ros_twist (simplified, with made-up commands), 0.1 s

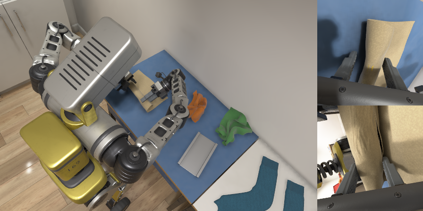R 386 22 836, -81 26 -52, 52 -7 -85, 46. L 400 149 832, 49 -12 -87, 86 -12 50, 52. Base. Camera -84 -361 1789, 45 28 -85, 67 -73 11

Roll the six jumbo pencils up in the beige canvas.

right_twist: {linear: {x: 0.000, y: 0.000, z: 0.000}, angular: {x: 0.00, y: 0.00, z: 0.00}}
right_gripper: {position: 0.044}
left_twist: {linear: {x: 0.008, y: 0.002, z: -0.003}, angular: {x: 0.00, y: 0.00, z: 0.00}}
left_gripper: {position: 0.049}
cmd_vel: {linear: {x: 0.000, y: 0.000}, angular: {z: 0.00}}
